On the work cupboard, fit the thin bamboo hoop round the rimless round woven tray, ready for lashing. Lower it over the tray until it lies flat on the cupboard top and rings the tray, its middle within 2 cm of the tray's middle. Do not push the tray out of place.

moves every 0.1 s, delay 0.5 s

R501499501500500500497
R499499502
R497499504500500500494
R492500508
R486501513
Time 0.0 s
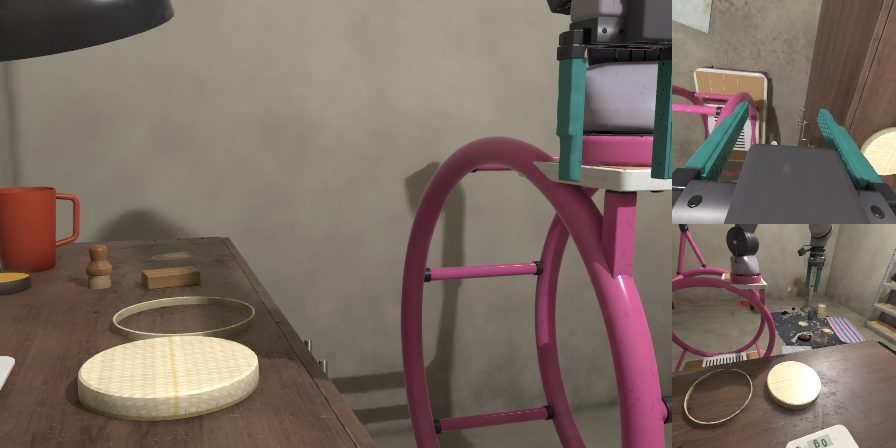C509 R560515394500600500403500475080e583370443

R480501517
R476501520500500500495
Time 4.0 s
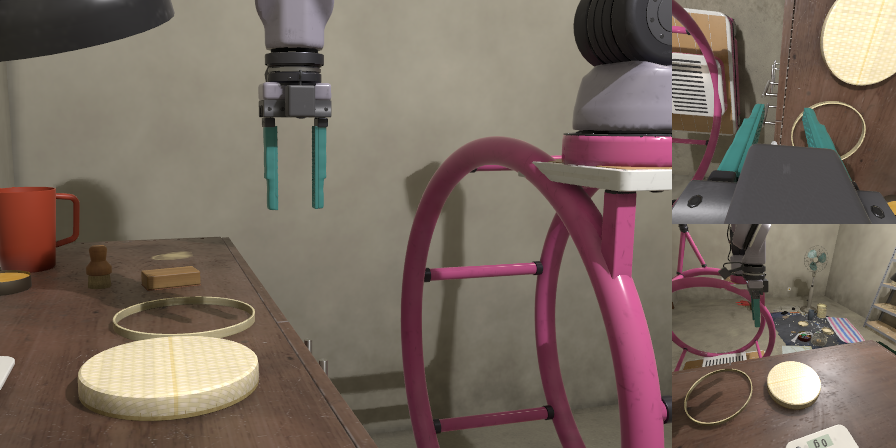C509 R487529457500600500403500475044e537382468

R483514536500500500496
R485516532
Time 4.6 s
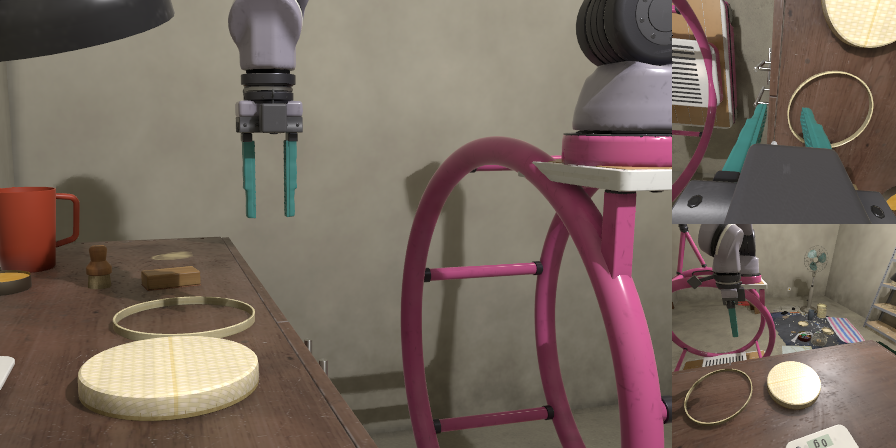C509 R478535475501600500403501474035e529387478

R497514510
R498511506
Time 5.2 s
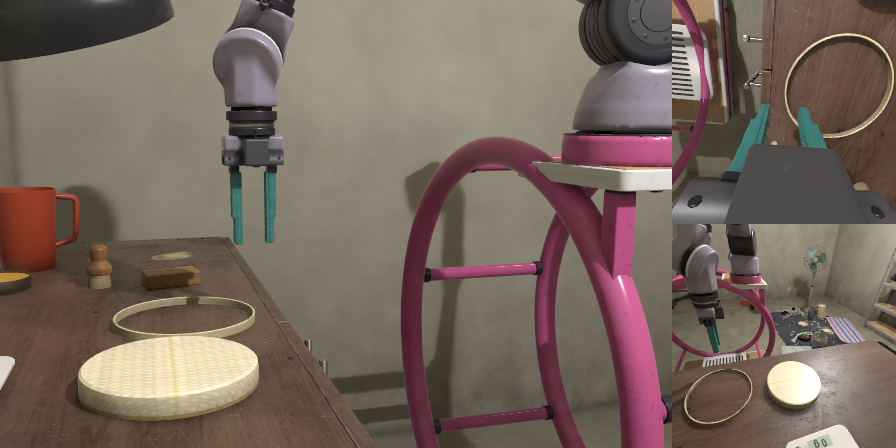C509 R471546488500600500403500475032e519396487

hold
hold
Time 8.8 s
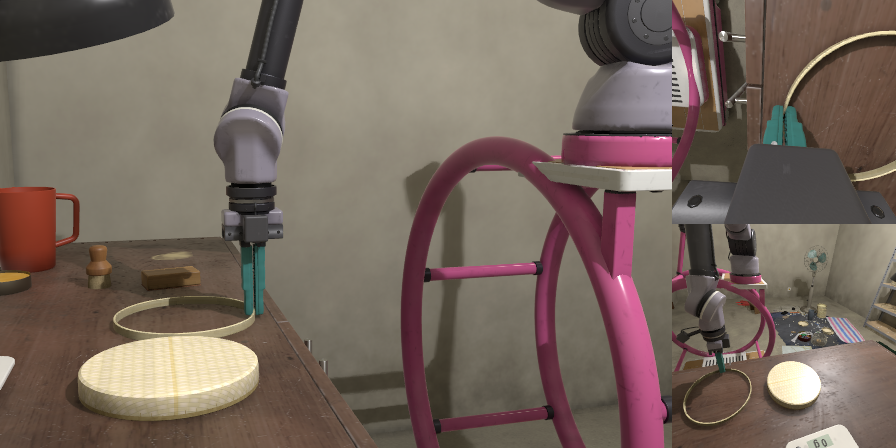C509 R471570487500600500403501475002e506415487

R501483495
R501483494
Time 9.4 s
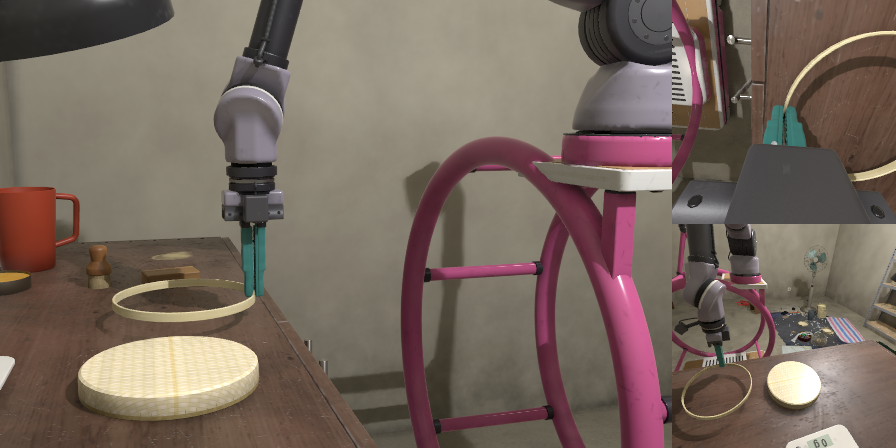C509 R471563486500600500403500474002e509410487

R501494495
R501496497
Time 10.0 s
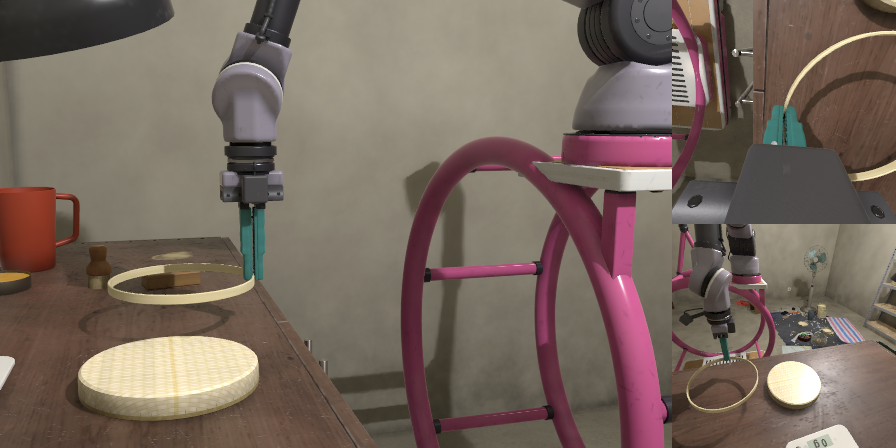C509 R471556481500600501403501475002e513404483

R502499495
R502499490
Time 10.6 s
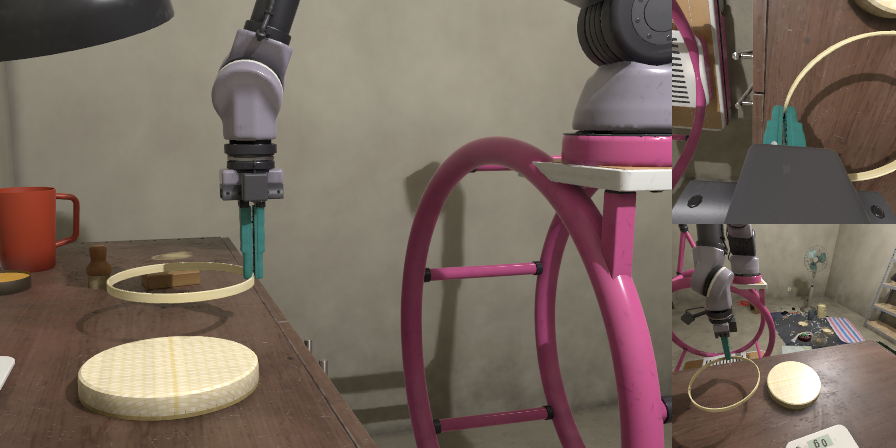C509 R472556480500600500403501475002e513404482

R505499469500500499500
R506498466500500499500
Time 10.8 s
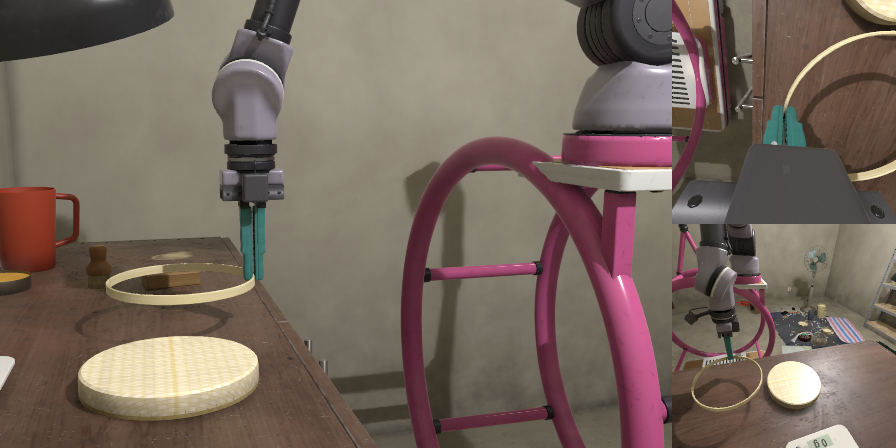C509 R472556477500600500403501475002e513404481

R507498464500500499500
R508499463500500499500
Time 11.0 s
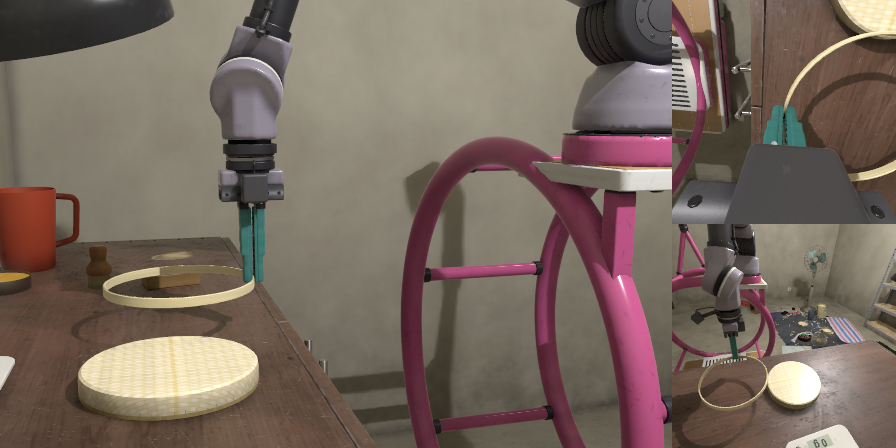C509 R472555473501600500403501475002e514403477

R508501464500500499500
R507501466500500499500
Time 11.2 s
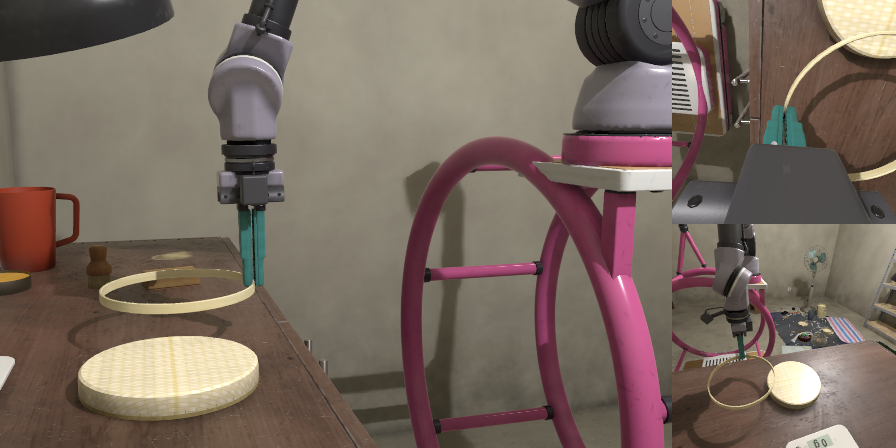C509 R473555467502600501403502475002e514403473

R506502469500500499500
R505503471500500499500
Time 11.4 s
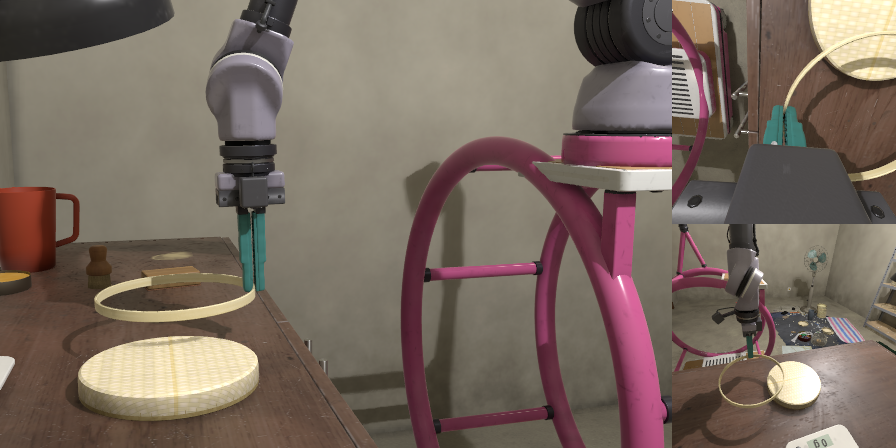C509 R474555459503600501403503475002e515404468

R506504473500500498500
R506503477
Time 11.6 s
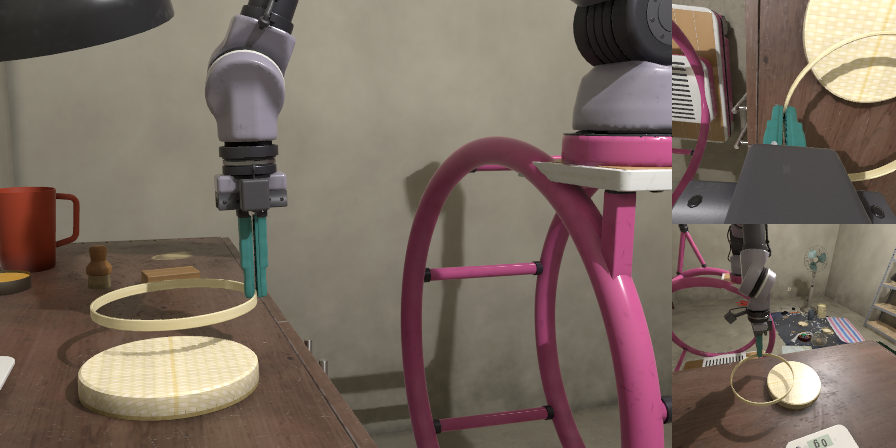C509 R476555451503600501403504475002e516404462

R505503481
R504503485500500500500
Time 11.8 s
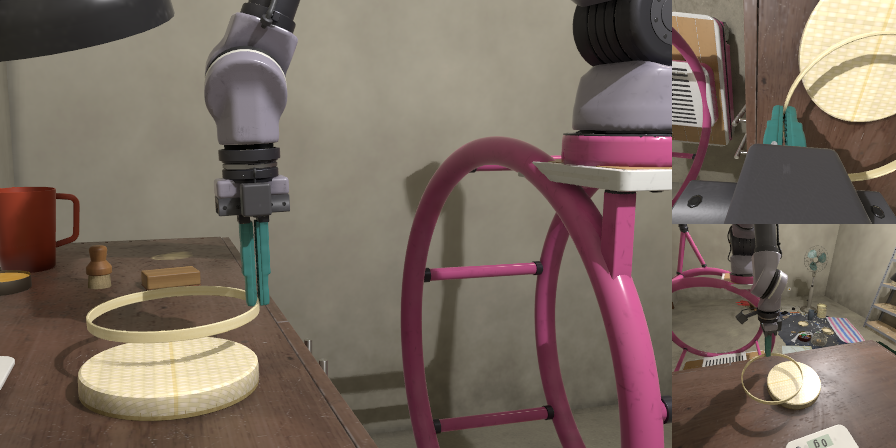C509 R477556444504600501403504475002e517405457

R503502489
R502501493
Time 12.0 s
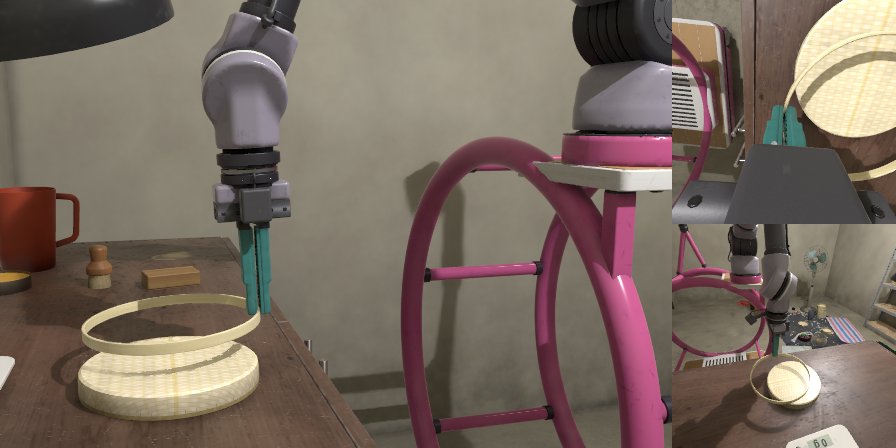C509 R478557438505600501403505475002e518406453

R502501496500500499500
hold
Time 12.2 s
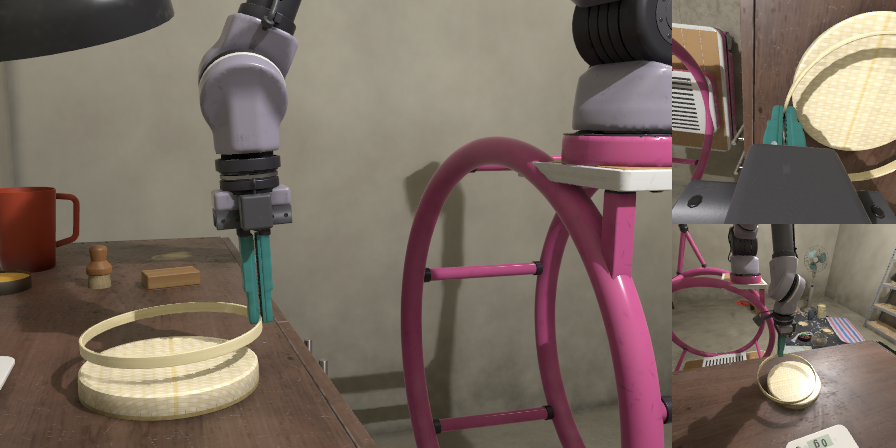C509 R479558433506600501403506475002e518407449

R501499500500500500500
hold
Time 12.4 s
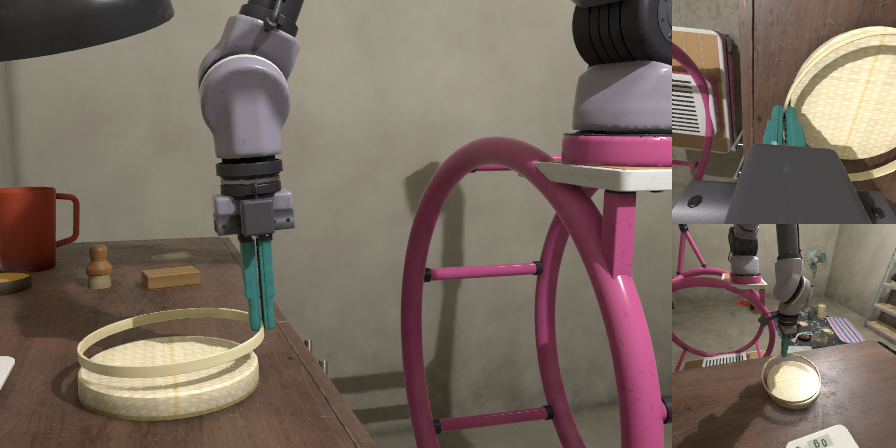C509 R480559430506600502403507475002e518408447

hold
R500499501
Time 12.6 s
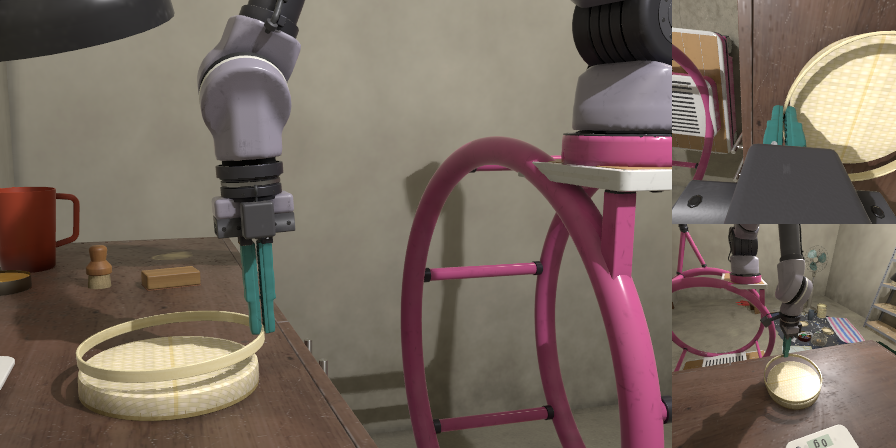C509 R480559429506600502403507475002e518409445

R499500500
R498501500
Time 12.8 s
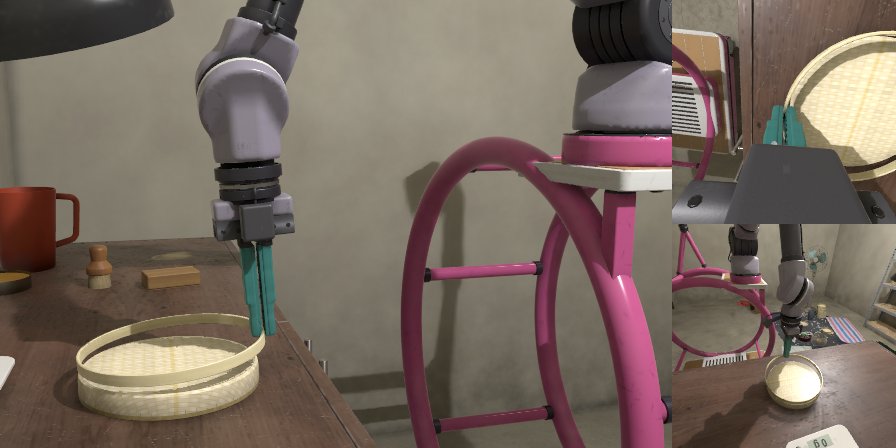C509 R480560429507600502404508475002e518409445

hold
R499501500
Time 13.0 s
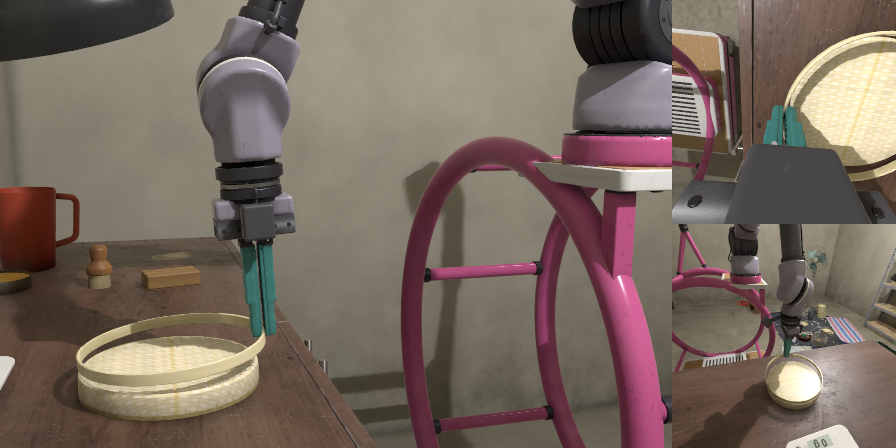C509 R480559429507600502404507475002e518409445

R500501500
R500502501
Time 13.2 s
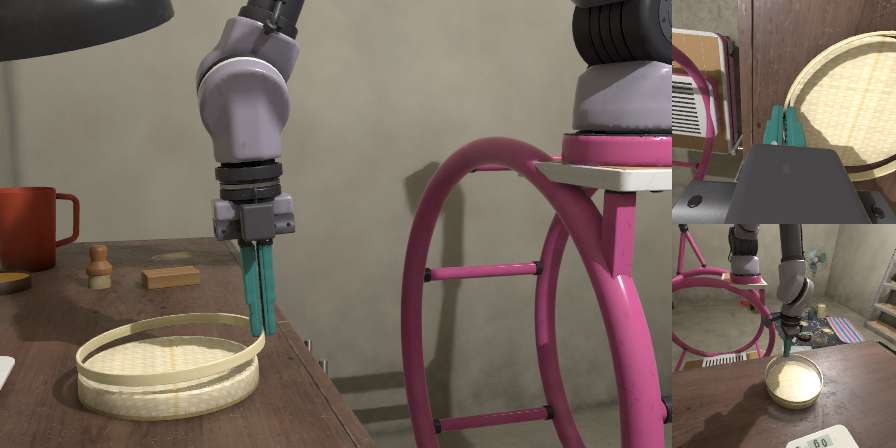C509 R480560429507600502404507475002e518409445

R500502501
R500502501
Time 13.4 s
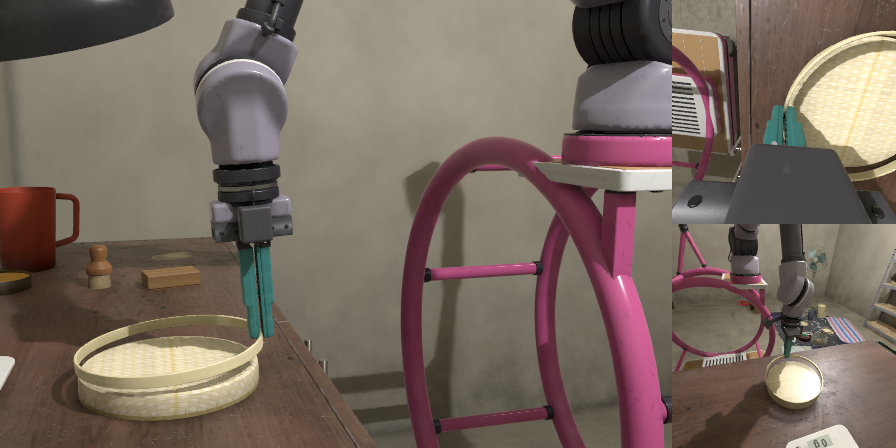C509 R480560428507600502404507475002e518410445

hold
R501500501
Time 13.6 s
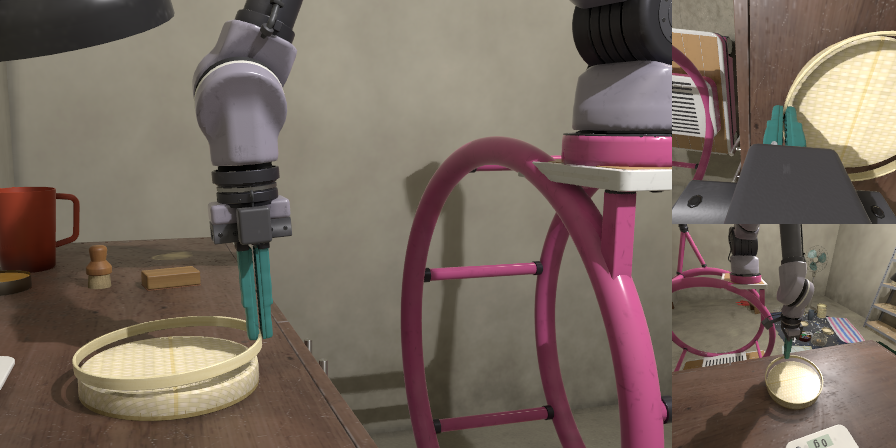C509 R480561428507600502404507475002e518410445

hold
hold
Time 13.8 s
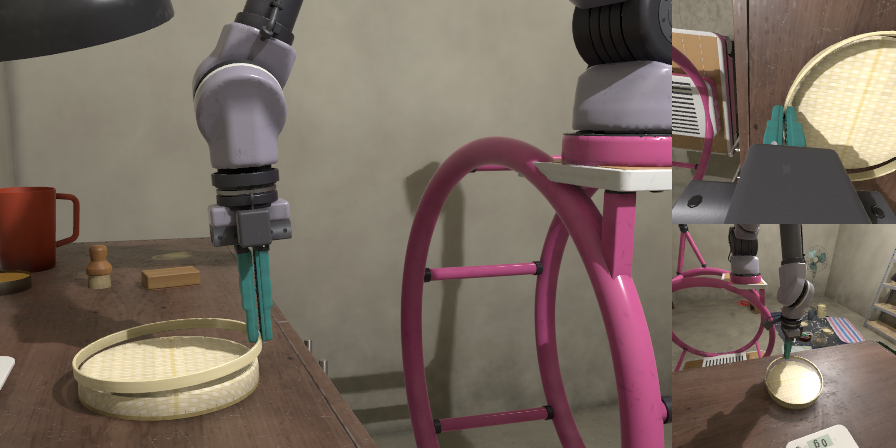C509 R479561428507600502404507475002e517411445

hold
hold
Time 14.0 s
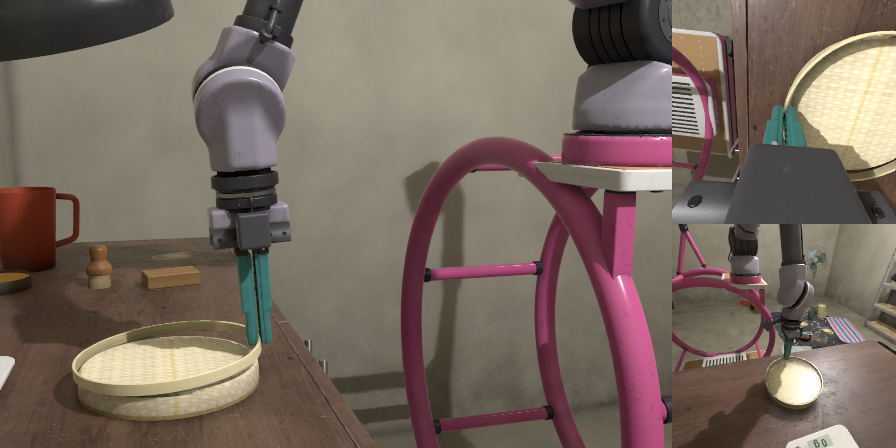C509 R479562428507600502404507475002e517411445

R501500501
R501501501
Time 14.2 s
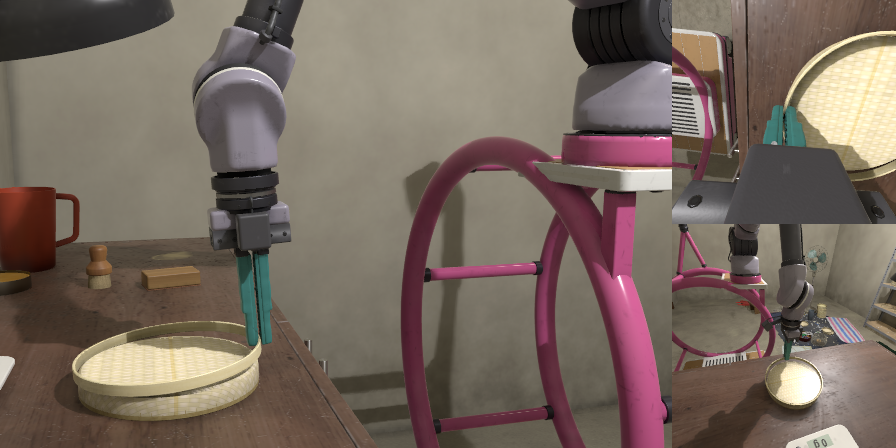C509 R479562428507600502404507475002e517412445

R501502501
R501502500
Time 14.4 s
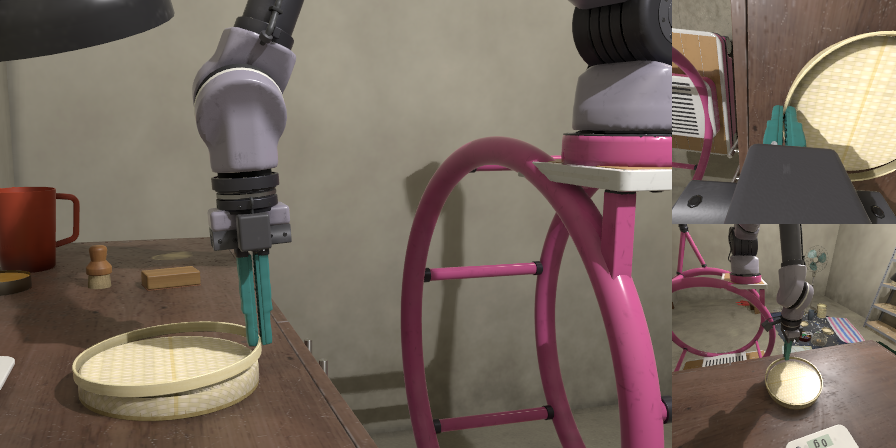C509 R479562428507600502404507475002e517412445

R501503500
R500502500
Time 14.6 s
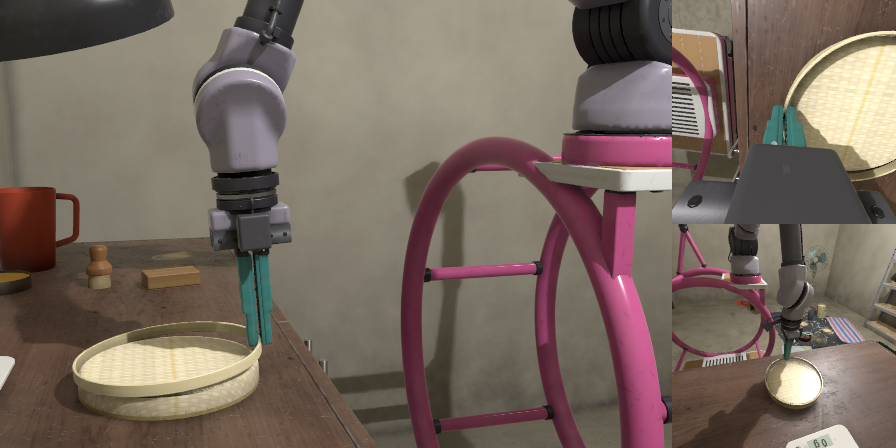C509 R479562428507600502404507475002e517412445

R500501500
R501501500
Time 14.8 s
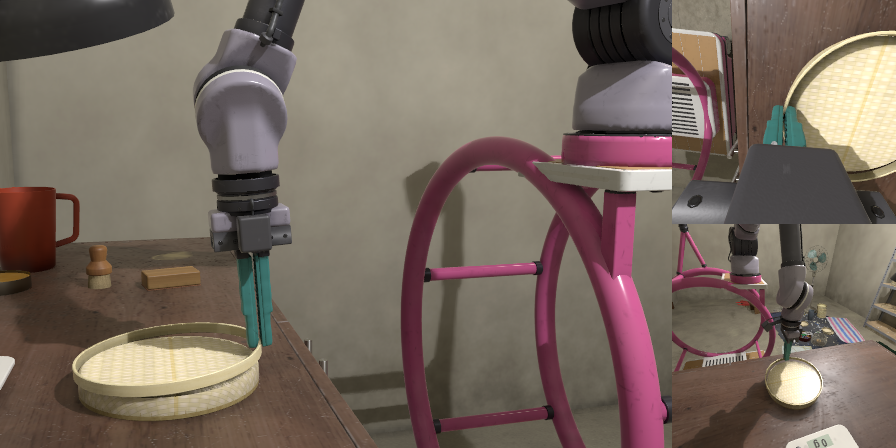C509 R479563428507600502404507475002e517412445

R501501501
hold
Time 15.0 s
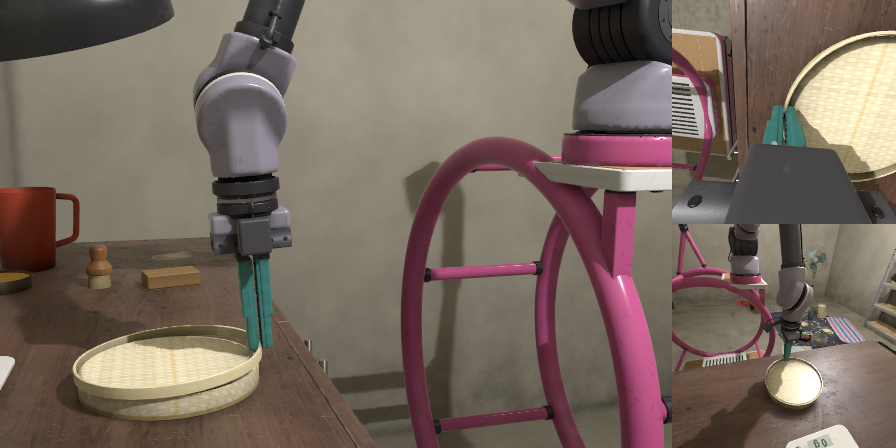C509 R480563428507600502404507475002e516412444

hold
hold
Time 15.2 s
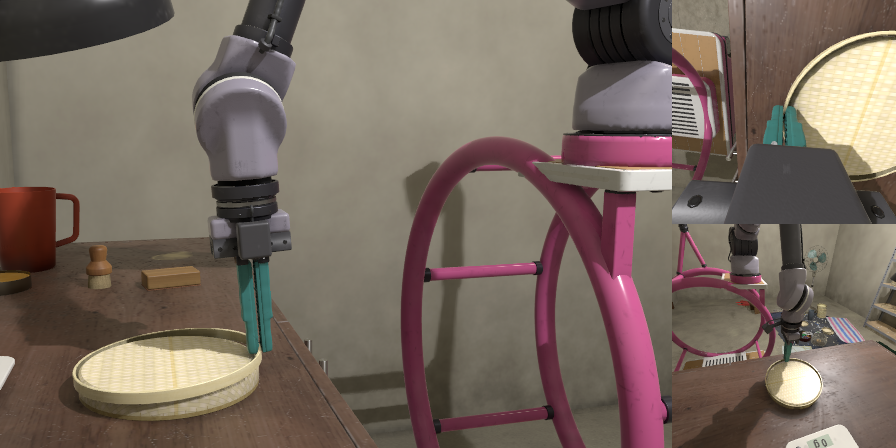C509 R479564428507600502404507475002e516413444

R501499500500500500514
hold
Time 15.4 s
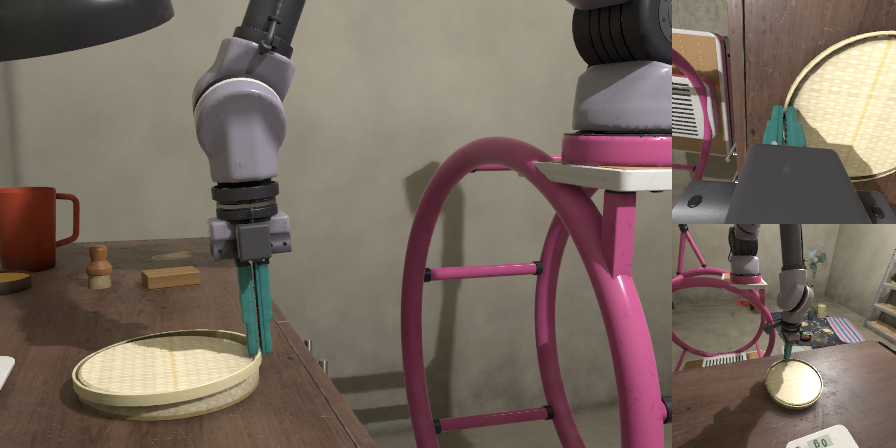C509 R480565428507600502404507475002e516414444

hold
hold
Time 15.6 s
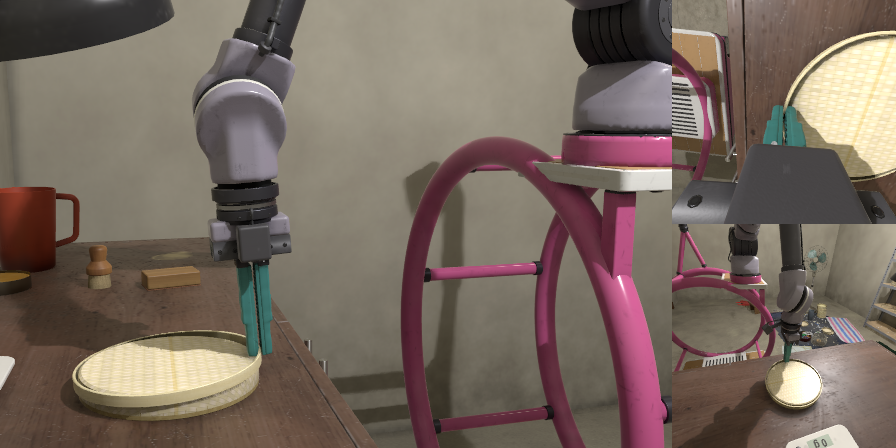C509 R479565428507600502404507475002e516414444

hold
hold
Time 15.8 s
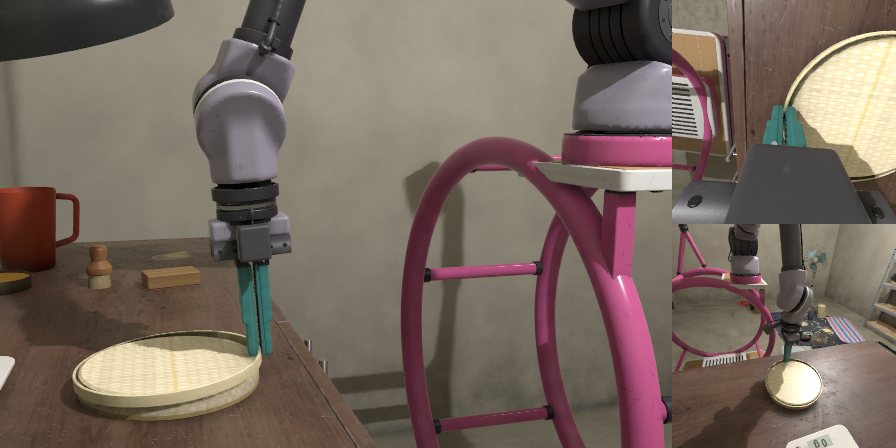C509 R479565428507600502404507475002e516414444

hold
hold
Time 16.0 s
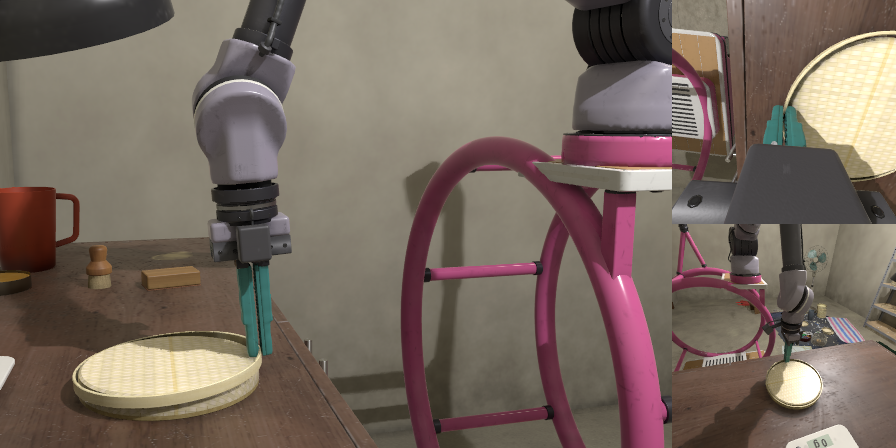C509 R480565428507600502404507475002e516414444

R501496501
R501493502
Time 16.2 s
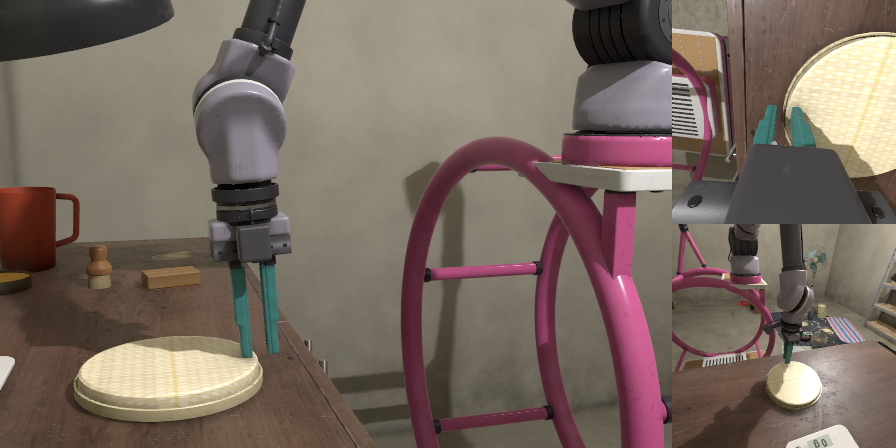C509 R479565428507600502404507475016e516414444

R501488502500500501500
R501484502500500501504
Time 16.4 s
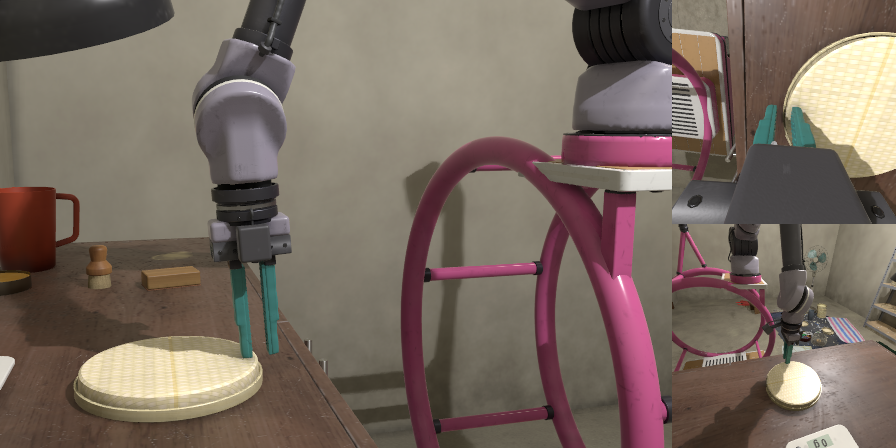C509 R479565428507600502404507475016e516414444

R502480502500500501500
R503478504499500501516
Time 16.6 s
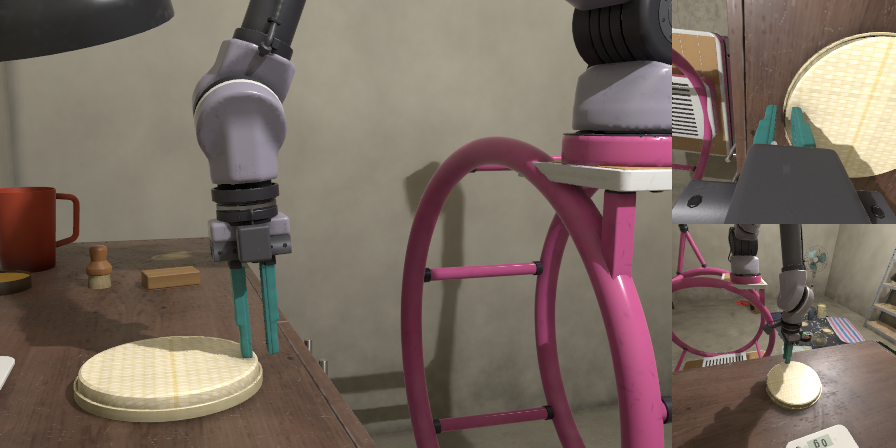C509 R480565428507600502404507475016e516414444

R505475505499500502500
R507473508500500502516e516478504
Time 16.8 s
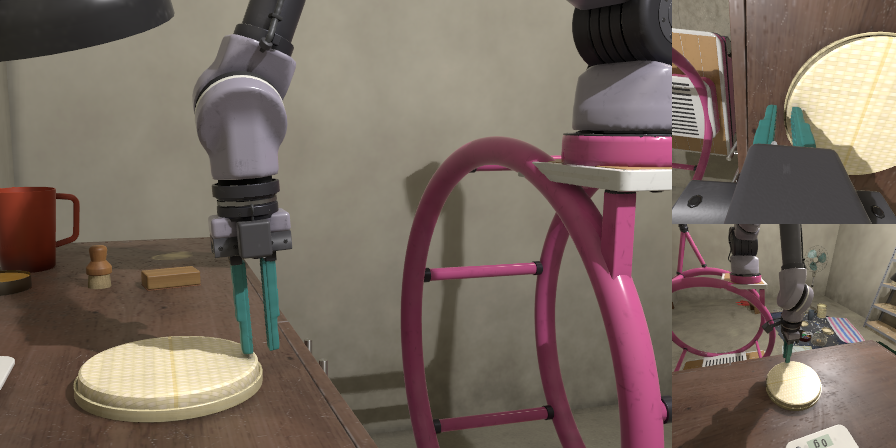C509 R480563428507600502404507475016e516413444

R511472510500500501500e518476505
R513471512500500501516
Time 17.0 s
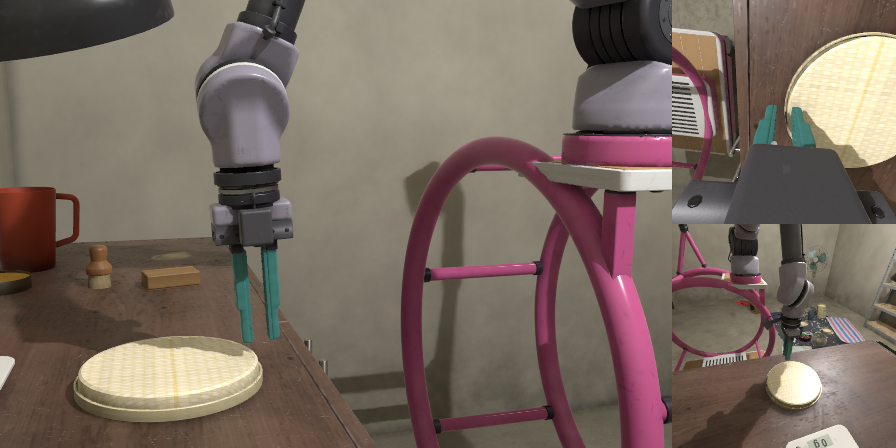C509 R480560428506600502403506475016e518410444

R514471514499500501500
R516471515499500501516
